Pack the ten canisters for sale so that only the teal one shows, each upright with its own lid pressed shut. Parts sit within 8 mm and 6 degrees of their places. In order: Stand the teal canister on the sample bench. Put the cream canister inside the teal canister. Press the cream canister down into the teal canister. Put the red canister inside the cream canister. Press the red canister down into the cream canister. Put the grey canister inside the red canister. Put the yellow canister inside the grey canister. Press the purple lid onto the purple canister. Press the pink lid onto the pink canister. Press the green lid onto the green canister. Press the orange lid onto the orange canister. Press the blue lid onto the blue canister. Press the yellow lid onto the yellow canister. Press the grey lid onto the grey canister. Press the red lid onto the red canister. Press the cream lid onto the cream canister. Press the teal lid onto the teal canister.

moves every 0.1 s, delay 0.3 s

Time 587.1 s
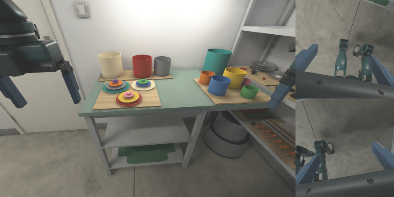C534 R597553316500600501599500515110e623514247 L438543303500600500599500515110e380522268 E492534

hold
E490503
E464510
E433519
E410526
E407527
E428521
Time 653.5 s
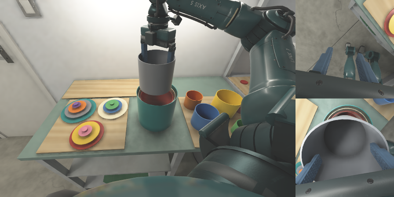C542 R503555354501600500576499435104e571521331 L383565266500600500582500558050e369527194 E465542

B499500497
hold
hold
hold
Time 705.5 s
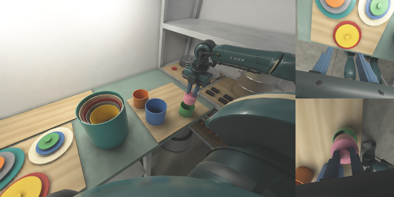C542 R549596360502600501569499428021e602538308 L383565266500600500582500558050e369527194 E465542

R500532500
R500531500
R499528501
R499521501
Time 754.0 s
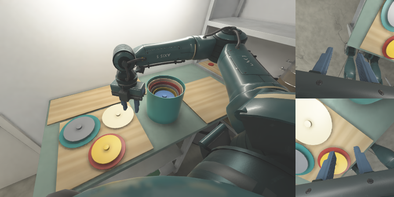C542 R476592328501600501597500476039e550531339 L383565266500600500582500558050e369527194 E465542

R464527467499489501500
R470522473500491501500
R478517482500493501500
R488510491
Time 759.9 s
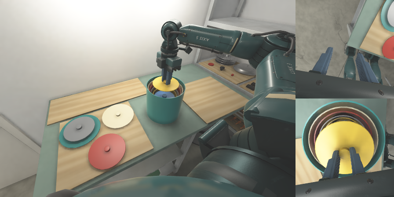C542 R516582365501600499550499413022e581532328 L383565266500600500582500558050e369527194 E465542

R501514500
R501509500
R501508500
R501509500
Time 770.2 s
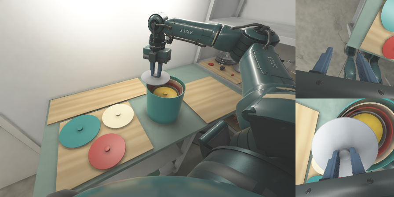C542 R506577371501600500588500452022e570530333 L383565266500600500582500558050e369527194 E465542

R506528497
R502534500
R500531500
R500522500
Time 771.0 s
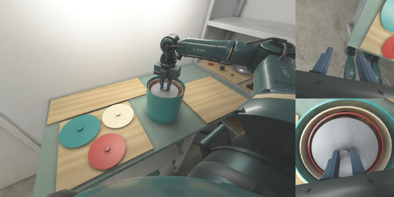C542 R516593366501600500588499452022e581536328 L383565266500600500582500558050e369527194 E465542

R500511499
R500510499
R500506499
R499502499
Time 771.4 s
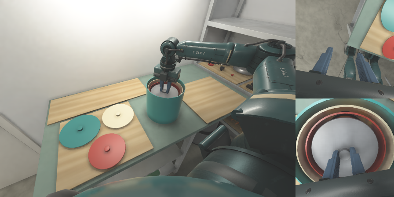C542 R516595366500600501588500452022e581537329 L383565266500600500582500558050e369527195 E465542

hold
hold
hold
hold
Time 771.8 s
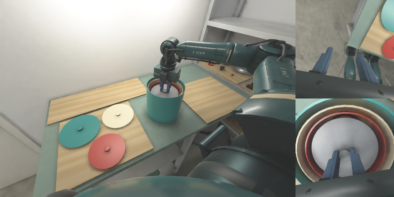C542 R516595366501600500588500452022e581537328 L383565266500600500582500558050e369527194 E465542

R500500500500500500500
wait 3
R500500500500500500515
R500500500500500500505
hold
hold
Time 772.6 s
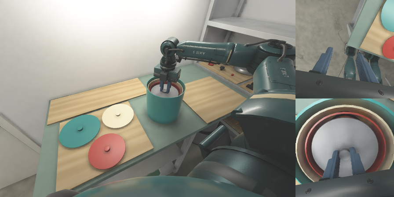C542 R516595366500600500588500452023e581537328 L383564266500600500582500558050e369527194 E465542

R500495500
R500480501
R499468501
R496463499
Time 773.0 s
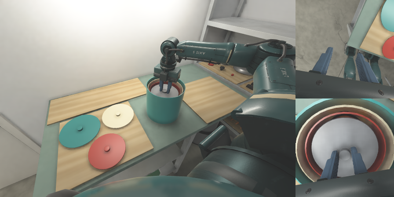C542 R516595366501600500588500452027e581537328 L383565266500600500582500558050e369527194 E465542

R490469492500498500500
R480480482500496500500
R470491472500493500500
R464499466500491499500
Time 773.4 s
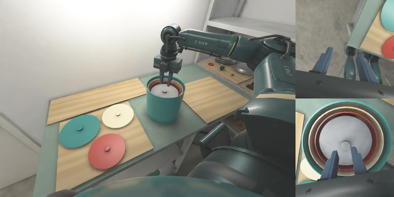C542 R515582365500600501588500452027e581535328 L383565266500600500582500558050e369527194 E465542

R461503463500490499511e478492511
R460507464499490500500
R460512464499491501500
R462518466499492501500
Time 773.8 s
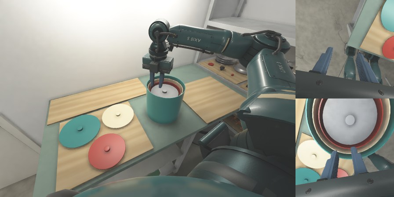C542 R502579353501600501593499462027e575533331 L383565266500600500582500558050e369527194 E465542

R463523467500492500500
R464526468500492500500
R464528468500492500500
R466528468500492501500e460508506
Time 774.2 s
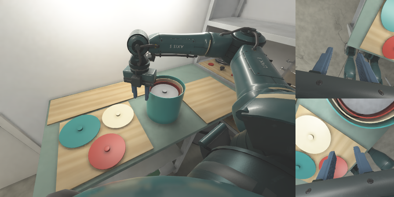C542 R486585338501600500597500474038e563531336 L383565266500600500582500558050e369527194 E465542

R466528468500491501500e459509504
R465529468500492501500e457512502
R464531469499492500500e454515499
R465531470499492500500e456515496
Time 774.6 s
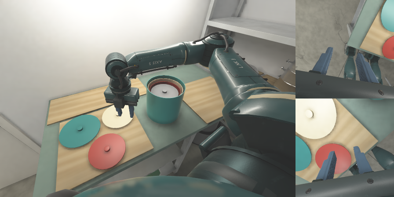C542 R471597325501600501599499486038e546535340 L383565266500600500582500558050e369527194 E465542

R469528474500493500500
R476521479500494501500
R485514485500496501500
R493507493
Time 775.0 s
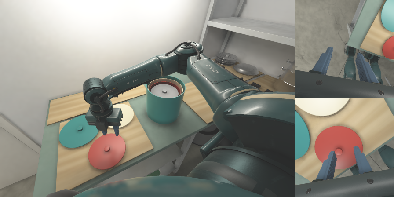C542 R456609311501600500600499498038e527540340 L383565266500600500582500558050e369526194 E465542

hold
hold
hold
hold
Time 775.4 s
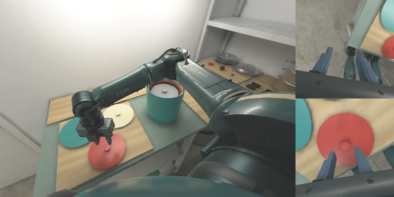C542 R451615306501600501600499503038e517544337 L383564266500600500582500558050e369527194 E465542

R502511499
R503521497
R502525498
R501522499
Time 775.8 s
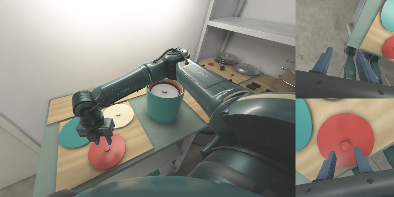C542 R451615306500600500600500503038e518544337 L383564266500600500582500558050e369527194 E465542

R501517500
R500511500
R500506500
hold
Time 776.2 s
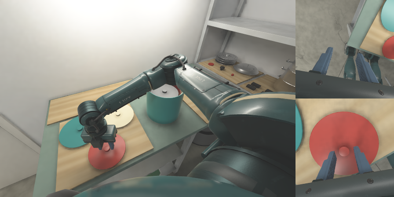C542 R452625305500600500600499503038e517549337 L383564266500600500582500558050e369527194 E465542

hold
R500499500500500500462
hold
hold
hold
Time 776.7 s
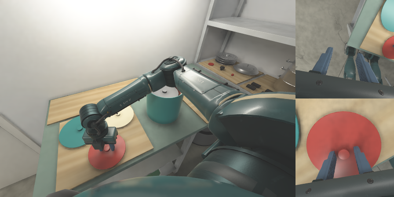C542 R452627306500600500600500503038e517551337 L383564266500600500582500558050e369527194 E465542

hold
hold
hold
hold
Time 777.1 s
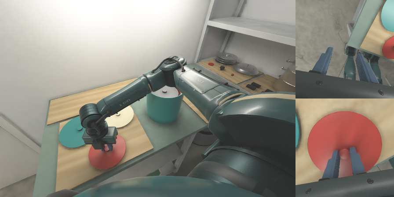C542 R452627306500600500600500503022e517551337 L383564266500600500582500558050e369527194 E465542

R502484501
R504467504
R510457514500501500500
R517456524500502500500
R523456529500502500500
R525456530500502500500
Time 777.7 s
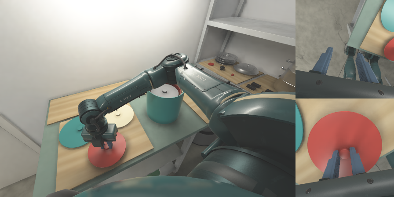C542 R453620306500600501600500503022e519547338 L383564266500600500582500558050e369527194 E465542

R525456531500502499500
R525455533500502499500
R526458534500503499500e533481498
R526461535500503500500e532483496
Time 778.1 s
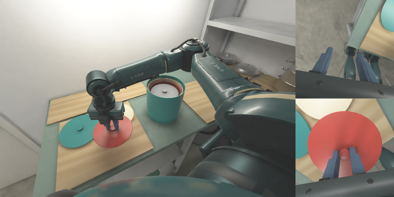C542 R461601317500600501600500500022e533538340 L383564266500600500582500558050e369527194 E465542

R527467537500502500500e530488495
R530474539500502499500e530492494
R533482542500503499500
R536490544500504500500
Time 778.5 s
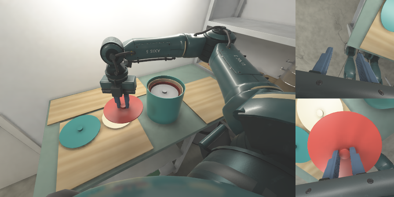C542 R472584332500600500600500496022e547530340 L383565266500600500582500558050e369527194 E465542

R537496545500504500500
R536499543501503500500
R529499536501503500500
R520499527
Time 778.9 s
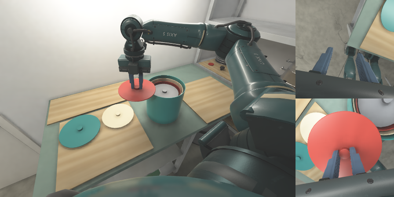C542 R485575349500600500600500492022e559528337 L383564266500600500582500558050e369527194 E465542

R510500515
hold
R500500500
hold
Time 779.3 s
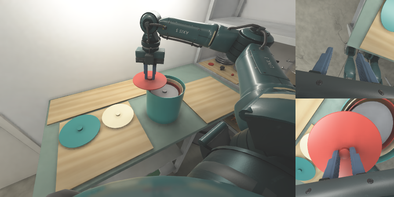C542 R498575365500600500599500488022e566530335 L383564266500600500582500558050e369527194 E465542

R502499499
R515500498
R529501498
R538502498
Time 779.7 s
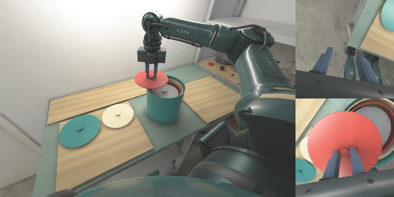C542 R499575366500600501599500488022e567530335 L383564266500600500582500558050e369527194 E465542

R537505499
R526515500
R513526500
R504530500
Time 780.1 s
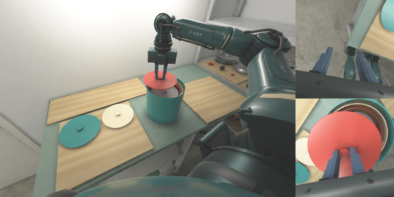C542 R511576365500600501599500488022e575532331 L383564266500600500582500558050e369527194 E465542

R501528500500501499500e502504499
R500521500e500501500
R499514500500500500500
R500511500
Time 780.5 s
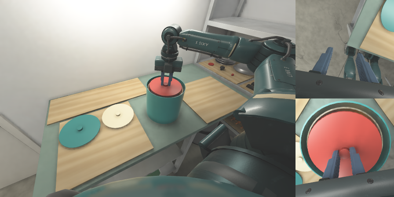C542 R516586365500600500599500488022e581536328 L383564266500600500582500558050e369527194 E465542

R500510501
hold
hold
R500505501
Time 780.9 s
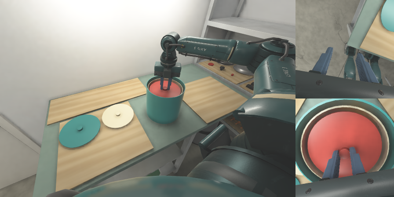C542 R516591366500600501599500487022e581536329 L383564266500600500582500558050e369527195 E465542

R499502500
R499501500
hold
hold
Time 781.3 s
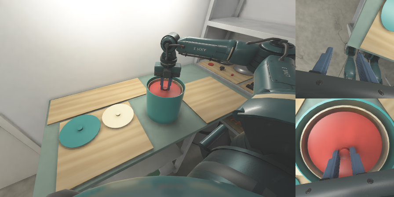C542 R516591366500600500599500487022e581536328 L383564266500600500582500558050e369527195 E465542

R500500500
hold
hold
hold
R500500500500500500514
R500500500500500500505
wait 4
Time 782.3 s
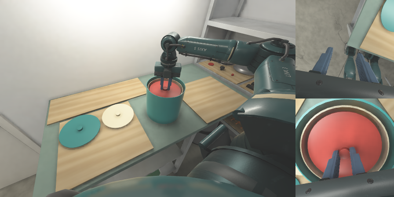C542 R516591365500600501599500487022e582536328 L383564266500600500582500558050e369527194 E465542

R500499500
R500488501
R499475501
R493471499
R486476497
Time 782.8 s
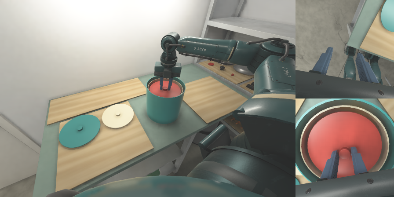C542 R516591365500600500599500487027e582536328 L383564266500600500582500558050e369527194 E465542

R473486496
R459494495
R450499493500501500500
R448500491500501500512
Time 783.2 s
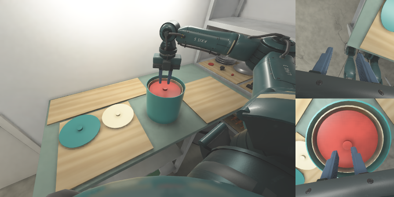C542 R513581365500600501599500487027e579534329 L383564266500600500582500558050e369527194 E465542

R448507490e459493513
R449516490e459499511
R454526491e461506509
R458534493500501500500
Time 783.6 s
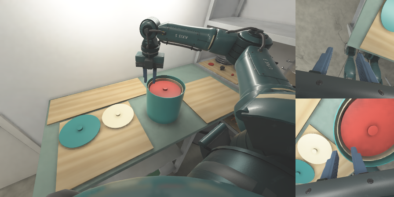C542 R494579362501600500599499486031e564532336 L383564266500600500582500558050e369527194 E465542

R463539495
R465542495
R466543496
R467544497
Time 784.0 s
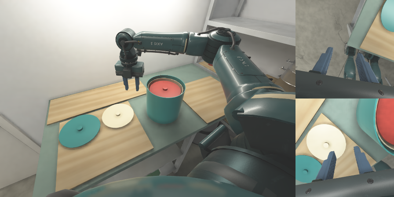C542 R474589358501600500599499486039e547533340 L383564266500600500582500558050e369526194 E465542

R473538497
R480528496
R489515497
hold
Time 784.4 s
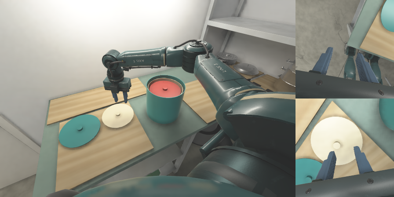C542 R460607356501600500599499486039e532541340 L383564266500600500582500558050e369526194 E465542

R500501500500501501500
hold
hold
R500511499
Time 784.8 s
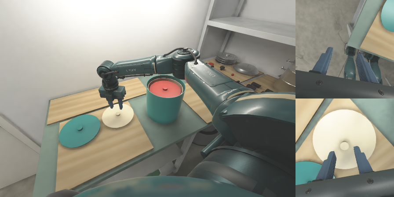C542 R454614355501600500599499486039e526545339 L383564266500600500582500558050e369526194 E465542

R500522498
R500526498
R499522498
R499516499
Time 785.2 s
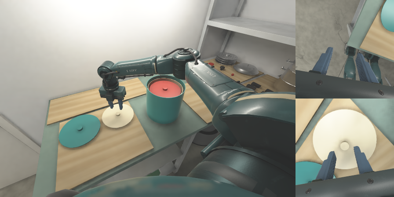C542 R454616355500600500599500485039e526546339 L383564266500600500582500558050e369527194 E465542

R499510500
R500504501
hold
R500500500
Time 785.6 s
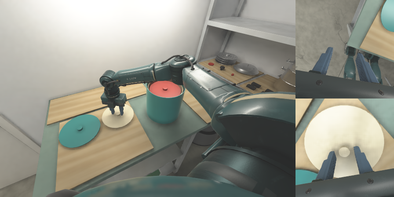C542 R454625354500600500599500485039e525551339 L383564266500600500582500558050e369527194 E465542

R500500500500499500461
hold
R500500500500500500500
hold
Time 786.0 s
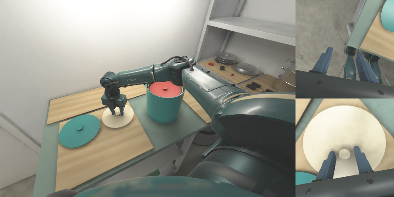C542 R454626354500600500599500485039e525551338 L383564266500600500582500558050e369527194 E465542

hold
hold
hold
hold
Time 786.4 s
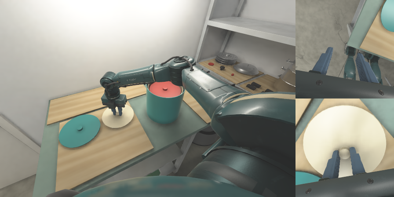C542 R454626354500600500599500485022e525551338 L383564266500600500582500558050e369527194 E465542

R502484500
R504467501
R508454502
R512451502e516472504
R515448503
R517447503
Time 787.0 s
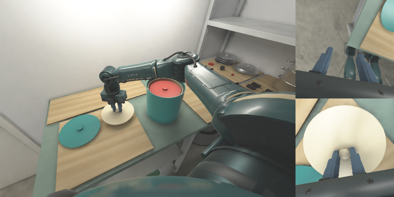C542 R455618354500600500599500485022e526548339 L383564266500600500582500558050e369527194 E465542

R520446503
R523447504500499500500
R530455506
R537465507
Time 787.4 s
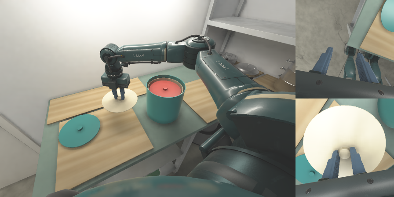C542 R462595355500600501599500485024e534537340 L383564266500600500582500558050e369526194 E465542

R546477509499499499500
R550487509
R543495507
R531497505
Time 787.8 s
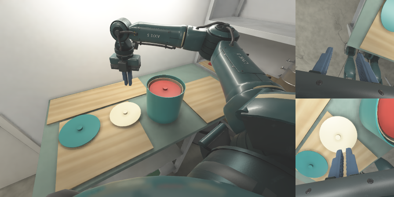C542 R475578358500600501599501486003e546529340 L383564266500600500582500558050e369526194 E465542

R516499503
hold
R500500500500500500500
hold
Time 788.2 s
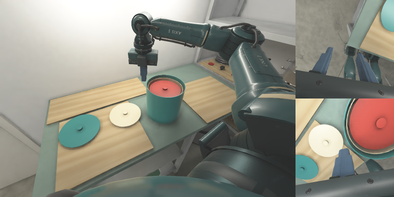C542 R491575361500600500599500487000e561530337 L383564266500600500582500558050e369526194 E465542

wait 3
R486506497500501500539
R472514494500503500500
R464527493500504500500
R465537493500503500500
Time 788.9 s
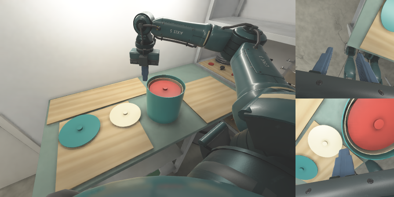C542 R492575361500600500599500487000e562530336 L383564266500600500582500558050e369526194 E465542

R470546494500502500500
R474550494500502500500
R475552495501503500500
R474550495501503501500
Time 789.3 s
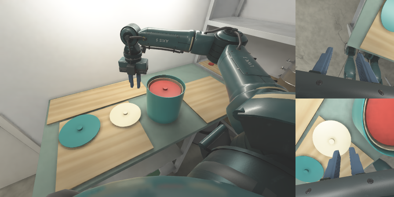C542 R479585358500600500598500483024e551533339 L383564266500600500582500558050e369526194 E465542

R478541495e478515500
R484528497500501500500
R492514499
hold
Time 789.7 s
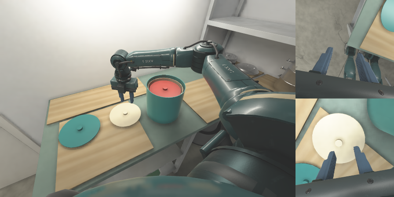C542 R468607356501600500598499479039e540542341 L383564266500600500582500558050e369526194 E465542

hold
hold
hold
R500511501500500501500
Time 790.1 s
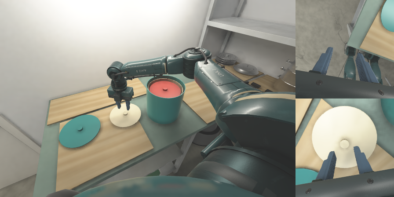C542 R463615355501600500598499478039e535545340 L383565266500600500582500558050e369527194 E465542

R501521502
R502525502
R501522502
R500517501
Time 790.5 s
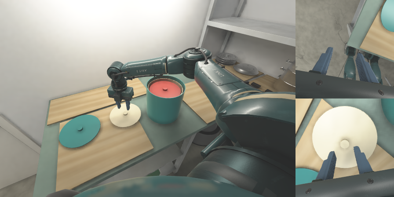C542 R463617355500600500598500478039e535546340 L383565266500600500582500558050e369527194 E465542

R500511501
R500505500
hold
R500500500
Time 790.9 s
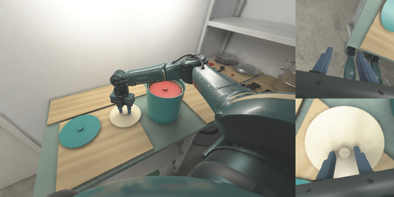C542 R464626356500600500598500478039e534551340 L383565266500600500582500558050e369527194 E465542

R500500500500500500461
hold
R500499500
R500499501
